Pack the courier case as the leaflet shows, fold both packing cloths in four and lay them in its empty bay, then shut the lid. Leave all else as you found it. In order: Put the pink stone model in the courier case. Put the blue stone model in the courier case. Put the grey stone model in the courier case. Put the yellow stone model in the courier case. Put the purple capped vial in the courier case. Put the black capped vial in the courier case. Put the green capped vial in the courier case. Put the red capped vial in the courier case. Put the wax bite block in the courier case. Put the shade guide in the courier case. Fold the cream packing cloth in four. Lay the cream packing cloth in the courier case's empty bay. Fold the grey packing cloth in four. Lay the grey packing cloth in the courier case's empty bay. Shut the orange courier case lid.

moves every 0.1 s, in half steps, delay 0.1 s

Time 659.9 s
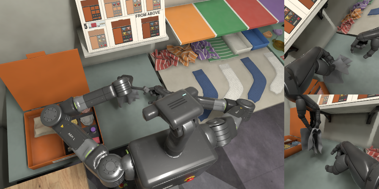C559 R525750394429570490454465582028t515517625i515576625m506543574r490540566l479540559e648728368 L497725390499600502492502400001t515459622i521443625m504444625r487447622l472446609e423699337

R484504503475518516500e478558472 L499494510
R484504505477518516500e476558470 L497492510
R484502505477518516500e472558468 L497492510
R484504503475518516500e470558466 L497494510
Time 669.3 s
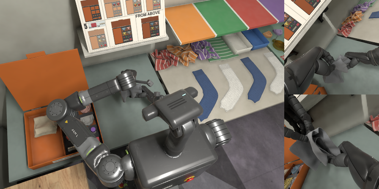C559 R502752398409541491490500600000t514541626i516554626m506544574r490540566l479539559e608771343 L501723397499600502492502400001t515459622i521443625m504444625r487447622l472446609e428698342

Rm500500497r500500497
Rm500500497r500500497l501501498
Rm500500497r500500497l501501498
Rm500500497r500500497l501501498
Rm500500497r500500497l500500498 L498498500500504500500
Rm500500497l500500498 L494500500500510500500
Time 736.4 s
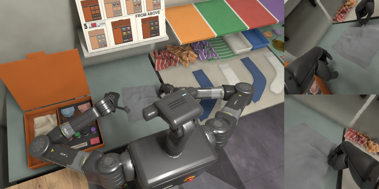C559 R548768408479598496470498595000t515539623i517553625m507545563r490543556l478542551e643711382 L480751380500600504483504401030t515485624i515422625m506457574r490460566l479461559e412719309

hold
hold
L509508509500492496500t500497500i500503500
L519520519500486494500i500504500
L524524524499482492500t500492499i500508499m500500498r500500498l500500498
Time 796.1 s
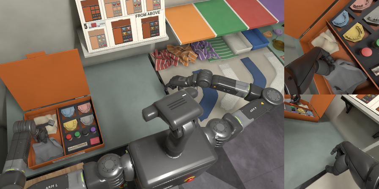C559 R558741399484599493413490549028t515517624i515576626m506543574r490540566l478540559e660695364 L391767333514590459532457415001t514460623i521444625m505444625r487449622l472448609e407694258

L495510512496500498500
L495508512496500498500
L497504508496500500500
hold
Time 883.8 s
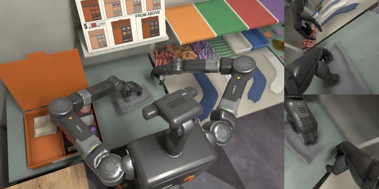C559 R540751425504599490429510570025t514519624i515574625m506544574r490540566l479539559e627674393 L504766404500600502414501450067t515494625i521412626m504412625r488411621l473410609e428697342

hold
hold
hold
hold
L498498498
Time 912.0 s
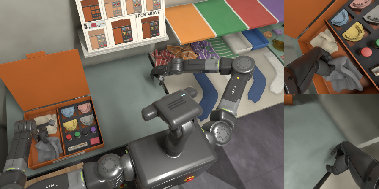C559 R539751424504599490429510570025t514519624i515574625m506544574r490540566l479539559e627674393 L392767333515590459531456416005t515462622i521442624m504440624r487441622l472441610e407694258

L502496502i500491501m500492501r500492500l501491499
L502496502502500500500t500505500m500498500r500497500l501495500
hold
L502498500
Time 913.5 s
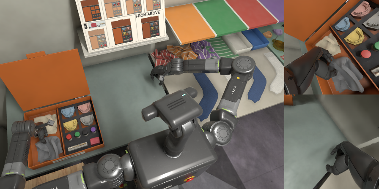C559 R539750424504599490429510570025t514519624i515574625m506544574r490540566l479539559e627674393 L391761334511594467533465412035t515478624i521428625m504428625r487427622l473425610e409693254

L505466492512500505500
L503464490512500505500
L503462490512500505500e514500469
L503462490512500505500e516504467
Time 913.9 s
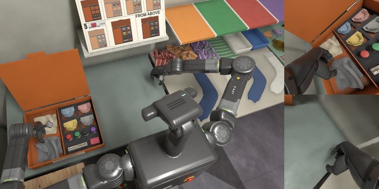C559 R539750424504599490429510570025t514519624i515574625m506544574r490540566l479539559e627674393 L391754333509596475534473410035t515478624i521428625m504428625r487427622l473425610e411692248

L503462490512500503500
L503466490510500503500
L502478494506500502500
hold
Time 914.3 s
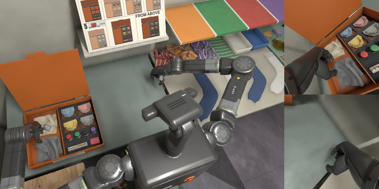C559 R539750424504599490429510570025t514519624i515574625m506544574r490540566l479539559e627674393 L391747331506598483534482408035t515478624i521428625m504428625r487427622l473425610e415692241

hold
hold
hold
hold
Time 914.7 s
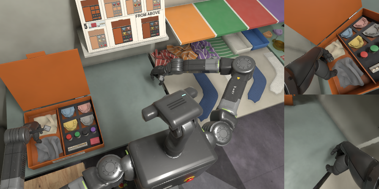C559 R539750424504599490429510570025t514519624i515574625m506544574r490540566l479539559e627674393 L391746331505599484534483408035t515478624i521428625m504428625r487427622l473425610e415692241

Lt500504501i500495501m500504498r500501499
Lt500514502i498484502m501517487r501513493l501506499
Lt500525501i496474500m502527469r502529475l504525489
Lt501528498i495473497m502524460r502531455l507536470
Lt500521497i496482496m502512466r502518458l505528455
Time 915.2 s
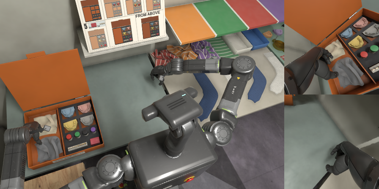C559 R539750424504599490429510570025t514519624i515574625m506544574r490540566l479539559e627674393 L391746331505598484534483408047t515491626i519412627m505445612r488442613l474434608e415692241

Lm501503481r501505472l502511465
Lm500501492r500500490l500500480
Lm500500495r500500498l500499493
Lr500500498
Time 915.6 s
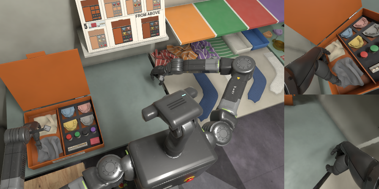C559 R539750424504599490429510570025t514519624i515574625m506544574r490540566l479539559e627674393 L391746331505598484534483408071t515512623i515395624m506457578r490460570l478461564e415692241

Lm500499498r500500498
Ll500500499
L504498500502500500500t501492502i500510502r500500497
L512506501t501491502i500511502
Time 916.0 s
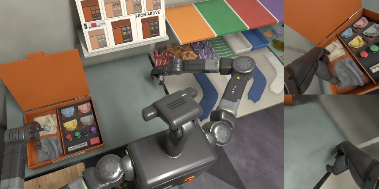C559 R539750424504599490429510570025t514519624i515574625m506544574r490540566l479539559e627674393 L391746331505599484534483408071t515512623i515395624m506457574r490460568l479461560e415692241

L522512501504500502500t500492501i500510501
L524516502504500502500t500495500i500506500
L524516504506500502500t500497500i500505500
L524516504t500496500i500506500
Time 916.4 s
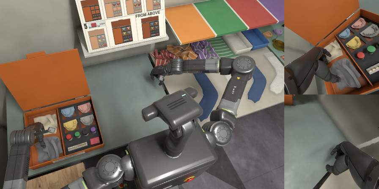C559 R539750424504599490429510570025t514519624i515574625m506544574r490540566l479539559e627674393 L395749331504599486534486407055t515502625i515407625m506456574r490460566l478461560e416692239

L526516502504500502500t500496500i500506500
L526518502504500502500t500496500i500505500
L524518502504500500500t500496500i500506500
L514510501504500500500t500496500i500506500
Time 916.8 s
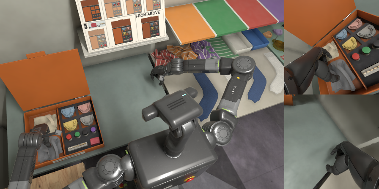C559 R539750424504599490429510570025t514519624i515574625m506544574r490540566l479539559e627674393 L400753332503599489535489407047t515498625i515414625m506456574r490460566l478461560e417691238

Li500505500
Lt500497500i500505500
Lt500497500i500505500
Lt500497500i500505500
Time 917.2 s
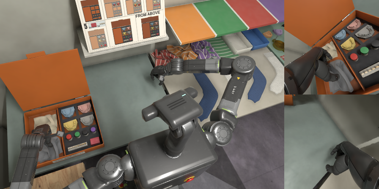C559 R539750424504599490429510570025t514519624i515574625m506544574r490540566l479539559e627674393 L401755332503600491535490407040t515494625i515421625m506456574r490460566l478461560e417691237

Lt500497500i500505500
Lt500496500i500505500
Lt500496500i500505500
Lt500496500i500504500
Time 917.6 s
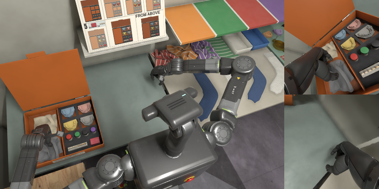C559 R539750424504599490429510570025t514519624i515574625m506544574r490540566l479539559e627674393 L401754332503600491535490407033t515490625i515427625m506457574r490460566l478461560e417691237

Lt500496500i500504500
Lt500495500i500504500
Lt500495500i500504500
Lt500495500i500505500
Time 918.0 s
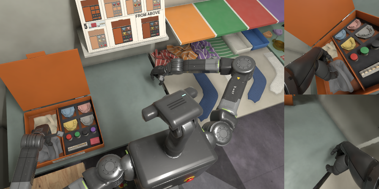C559 R539750424504599490429510570025t514519624i515574625m506544574r490540566l479539559e627674393 L401754332503600491535490407026t515485625i516431625m506457574r490460566l478461560e417691237

Lt500495500i500505500
Lt500494500i500505500
Lt500494500i500505500
Lt500494500i500505500
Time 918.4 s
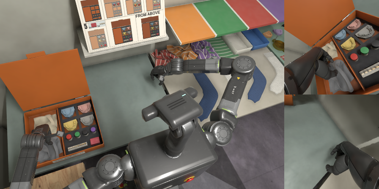C559 R539750424504599490429510570025t514519624i515574625m506544574r490540566l479539559e627674393 L401754332503600491535490407017t515479625i516437626m506457574r490460566l478461560e417691237

Lt499494500i500505500
Lt499494500i500504500
Lt500494500i500503500
Lt500494500
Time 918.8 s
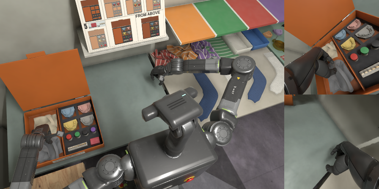C559 R539750424504599490429510570025t514519624i515574625m506544574r490540566l479539559e627674393 L401754332503600491535490407007t515472625i516442626m506456574r490460566l478461560e417691237

Lt500494500
Lt500494500
L502500500t500496500i500499500
L502506500
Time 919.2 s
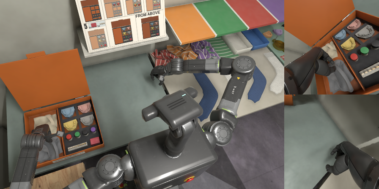C559 R539750424504599490429510570025t514519624i515574625m506544574r490540566l479539559e627674393 L401755332503600491535490407000t515465625i516444626m506456574r490460566l478461560e417691237

L502512500502500500500
L502514502504500502500
L500514500
L502514500502500502500
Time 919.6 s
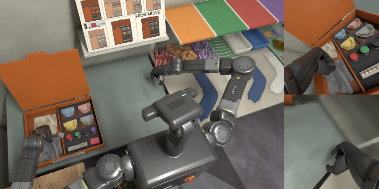C559 R539750424504599490429510570025t514519624i515574625m506544574r490540566l479539559e627674393 L401757332502600493535492407000t515463625i516443626m506456574r490460566l478461560e418691237

L502512502
L504512506502500500500
L503510508
L503508508
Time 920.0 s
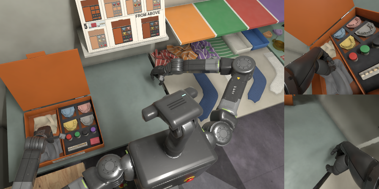C559 R539750424504599490429510570025t514519624i515574625m506544574r490540566l479539559e627674393 L401760333502600494535494406000t515463625i516443626m506456574r490460566l478461560e417691238

L503508508
L503508510
L503508510
L505510508
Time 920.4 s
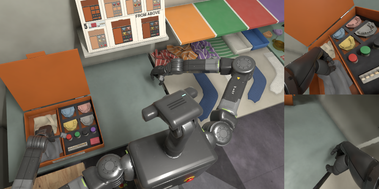C559 R539750424504599490429510570025t514519624i515574625m506544574r490540566l479539559e627674393 L402763335502600494535494406000t515463625i516443626m506456574r490460566l478461560e416691240

L506510506
L503508508
L503506508
L504506506
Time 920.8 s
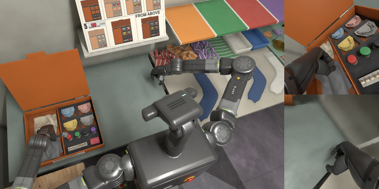C559 R539750424504599490429510570025t514519624i515574625m506544574r490540566l479539559e627674393 L402765337502600494535494406000t515464625i516443626m506456574r490460566l478461560e415691242

L504508506
L503508508
L503508508
L504508506
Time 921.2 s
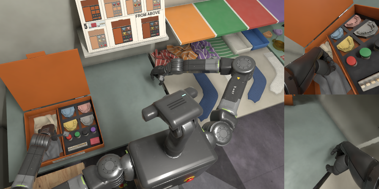C559 R539750424504599490429510570025t514519624i515574625m506544574r490540566l479539559e627674393 L403767338502600494535494406000t515463625i516443626m506456574r490460566l478461560e413692244

L504508502
L502504502t500501500
hold
hold
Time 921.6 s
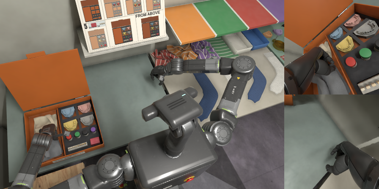C559 R539750424504599490429510570025t514519624i515574625m506544574r490540566l479539559e627674393 L403768339502600494535493406000t515463625i516443626m506456574r490460566l478461560e413692245

hold
hold
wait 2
L502490498
L502482496
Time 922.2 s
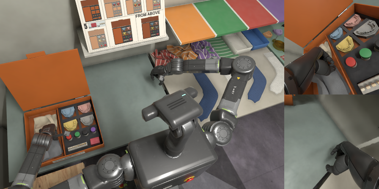C559 R539750424504599490429510570025t514519624i515574625m506544574r490540566l479539559e627674393 L403768339502600494535494406000t515464625i516443626m506456574r490460566l478461560e413692245

L500480496
L500482496
L500480494e507506486
L499476490
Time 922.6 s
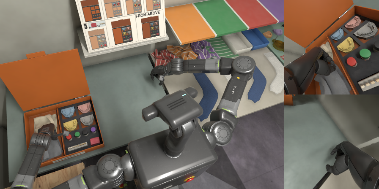C559 R539750424504599490429510570025t514519624i515574625m506544574r490540566l479539559e627674393 L403765338502600494535494406000t515464625i516443626m506456574r490460566l478461560e414692243

L497474484
L495476480
L495476482
L495474482
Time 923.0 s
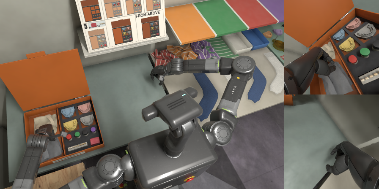C559 R539750424504599490429510570025t514519624i515574625m506544574r490540566l479539559e627674393 L402760335502600494535494406000t515464625i516443626m506456574r490460566l478461560e416692239

L495474482
L495476484
L499486490
hold
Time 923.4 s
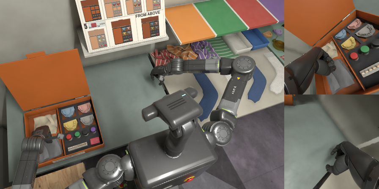C559 R539750424504599490429510570025t514519624i515574625m506544574r490540566l479539559e627674393 L401755331502600494535494406000t515464625i516443626m506456574r490460566l478461560e419691235

L502498500
hold
L500498500
L486496497498500504500
L470496494497500508500
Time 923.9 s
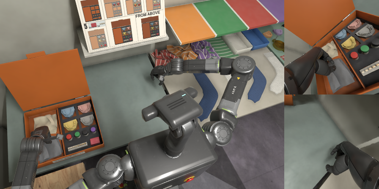C559 R539750424504599490429510570025t514519624i515574625m506544574r490540566l479539559e627674393 L400755330502600494535494406000t515464625i516443626m506456574r490460566l478461560e419691234

L462496491497500508500
L462496491497500508500
L462494491497500510500
L462494493497502510500
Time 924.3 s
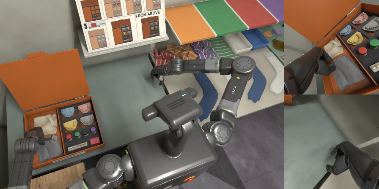C559 R539750424504599490429510570025t514519624i515574625m506544574r490540566l479539559e627674393 L392754328496600492535494407000t515464625i516443626m506456574r490460566l478461560e419691235

L462498493495502510500
L464500494495500510500
L478500497e498508502
hold
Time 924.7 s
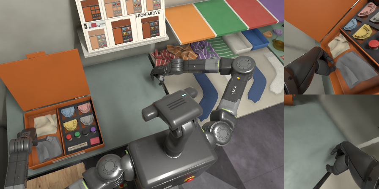C559 R539750424504599490429510570025t514519624i515574625m506544574r490540566l479539559e627674393 L384754327489599489535493407000t515464625i516443626m506456574r490460566l478461560e418690236

hold
hold
hold
hold
L500508502
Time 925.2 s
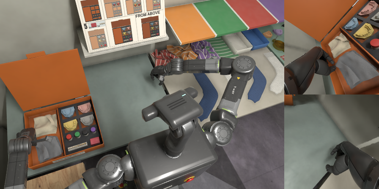C559 R539750424504599490429510570025t514519624i515574625m506544574r490540566l479539559e627674393 L383754327489599489535494407000t515464625i516443626m506456574r490460566l478461560e418691236

L498520504
L498526504
L500524506
L500522506
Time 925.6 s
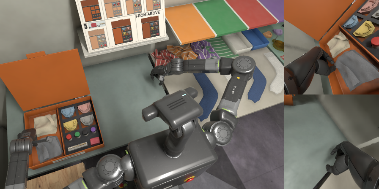C559 R539750424504599490429510570025t514519624i515574625m506544574r490540566l479539559e627674393 L383759327489599489535493407000t515464625i516443626m506456574r490460566l478461560e418691237

L500518506
L500516504
L498512504
L498512504
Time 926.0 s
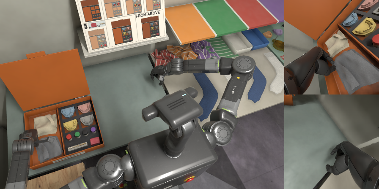C559 R539750424504599490429510570025t514519624i515574625m506544574r490540566l479539559e627674393 L382763329489599489535494407000t515464625i516443626m506456574r490460566l478461560e416691239

L498512506
L498510506
L498510504
L498510504
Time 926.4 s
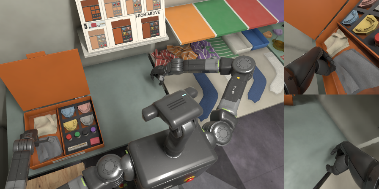C559 R539750424504599490429510570025t514519624i515574625m506544574r490540566l479539559e627674393 L381766329489599489535493407000t515464625i516443626m506456574r490460566l478461560e415692241

L500508504
hold
L502500502
hold
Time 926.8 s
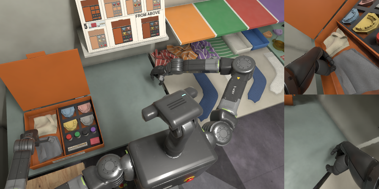C559 R539750424504599490429510570025t514519624i515574625m506544574r490540566l479539559e627674393 L381768330489599489535494407000t515464625i516443626m506456574r490460566l478461560e414692242

L502498500
hold
L502496500
L504490500
L504482502
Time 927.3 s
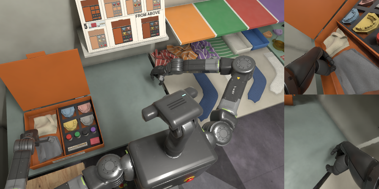C559 R539750424504599490429510570025t514519624i515574625m506544574r490540566l479539559e627674393 L381768330489599489535494407000t515464625i516443626m506456574r490460566l478461560e414692242

L504476502
L504472504
L506466504500500498500
L505460508500500496500
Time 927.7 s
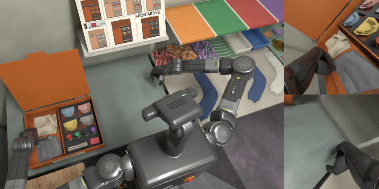C559 R539750424504599490429510570025t514519624i515574625m506544574r490540566l479539559e627674393 L381763331489599489535494407000t515464625i516443626m506456574r490460566l478461560e415692241

L507456511500500494500
L507452515501500492500
L507450516501500492500
L507450516499500492500
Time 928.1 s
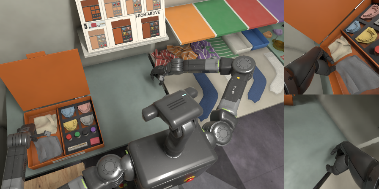C559 R539750424504599490429510570025t514519624i515574625m506544574r490540566l479539559e627674393 L383754333494599490535492406000t515464625i516443626m506456574r490460566l478461560e415691241

L507448515499498492500
L507452513501498492500
L505468508
L504486504e498510502
